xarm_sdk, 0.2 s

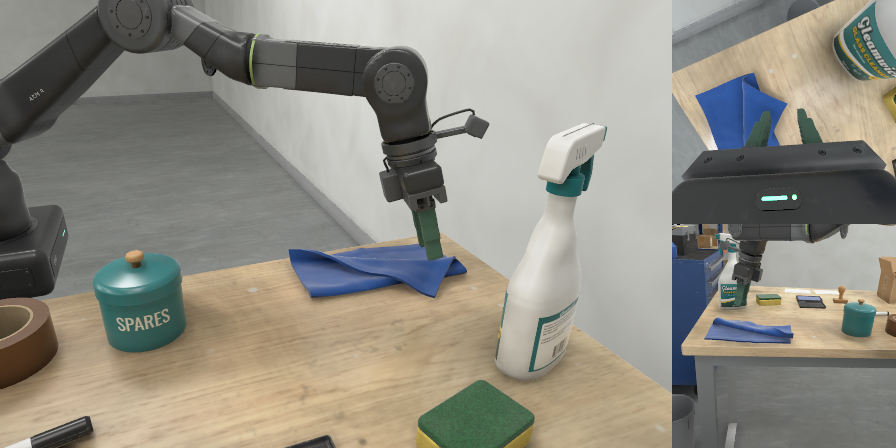R 705 -484 962, 21 -14 -97, -30 -95 7, 38. Camera 367 -997 1251, 33 86 -40, 93 -36 0
arm.set_servo_cartesian([704.8, -484.3, 962.0, 175.9, -14.1, -16.7])
arm.set_gripper_position(292)

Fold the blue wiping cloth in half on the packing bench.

arm.set_servo_cartesian([723.9, -503.8, 958.0, 178.6, -15.7, -21.9])
